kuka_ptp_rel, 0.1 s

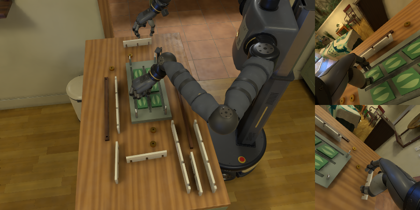R joints 113 30 -110 102 -106 58 -116, 578 -55 122, 0 0 -100, 96 28 0, 48, tips 15 15 124, 23 78 125, 6 78 126, -10 40 66, -21 39 60. L joints 84 66 -83 118 54 -79 70, 532 303 71, -1 0 -100, -96 -28 1, 24, tips 15 -27 124, 24 -66 125, 6 -66 125, -10 -40 66, -22 -39 60. Torso joints 646. Base. Camera 365 1006 930, 9 -61 -79, -99 -14 0

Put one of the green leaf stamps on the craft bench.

R: PTP_REL {A1 -0.03, A2 0.04, A3 0.00, A4 -0.04, A5 0.02, A6 -0.04, A7 -0.08}
R: GRIP(48.3)
L: PTP_REL {A1 -0.07, A2 -0.16, A3 -0.06, A4 0.00, A5 -0.13, A6 -0.04, A7 0.16}
L: GRIP(24.0)
